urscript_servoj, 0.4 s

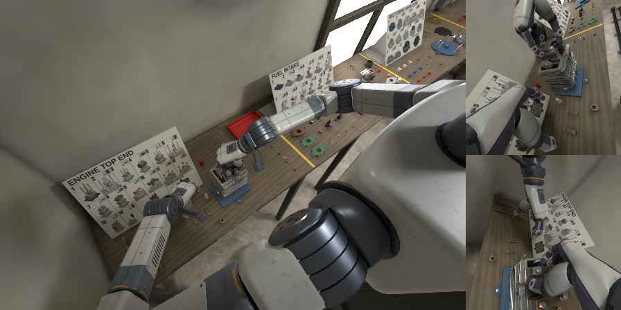R joints 53 14 -86 101 35 -60 34, 425 128 224, 0 0 -100, 55 84 0, 23, tips 29 20 124, 18 72 125, 6 43 70, -10 40 62, -21 39 56. L joints 19 72 -55 109 72 -29 -19, 417 297 169, 0 0 -100, -67 74 0, 81, tips 15 2 124, 24 -95 125, 6 -95 125, -10 -40 66, -21 -39 59. Torso joints 939. Base. Camera 88 344 950, 44 -31 -84, -58 -82 0
servoj([0.9279, 0.2384, -1.4940, 1.7655, 0.6025, -1.0461, 0.5864]) # right
rq_move(195) # right
set_thumb([0.029, 0.020, 0.124]) # right
set_index([0.018, 0.072, 0.125]) # right
set_middle([0.006, 0.043, 0.070]) # right
set_ring([-0.010, 0.040, 0.062]) # right
set_little([-0.021, 0.039, 0.056]) # right
servoj([0.3398, 1.2573, -0.9668, 1.9041, 1.2641, -0.5080, -0.3400]) # left
rq_move(39) # left
set_thumb([0.015, 0.002, 0.124]) # left
set_index([0.024, -0.095, 0.125]) # left
set_middle([0.006, -0.095, 0.125]) # left
set_ring([-0.010, -0.040, 0.066]) # left
set_little([-0.021, -0.039, 0.059]) # left
set_torso([0.939])
set_base([0.000, 0.000, 0.0000])

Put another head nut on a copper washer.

servoj([0.9657, 0.2894, -1.4589, 1.8549, 0.6538, -1.0995, 0.5838]) # right
rq_move(224) # right
set_thumb([0.015, 0.027, 0.125]) # right
set_index([0.016, 0.064, 0.125]) # right
set_middle([0.006, 0.044, 0.074]) # right
set_ring([-0.010, 0.040, 0.066]) # right
set_little([-0.021, 0.039, 0.059]) # right
servoj([0.3397, 1.2573, -0.9665, 1.9059, 1.2604, -0.5088, -0.3362]) # left
rq_move(38) # left
set_thumb([0.015, 0.002, 0.125]) # left
set_ring([-0.010, -0.040, 0.065]) # left
set_little([-0.021, -0.039, 0.060]) # left
set_base([0.000, 0.000, -0.0002])
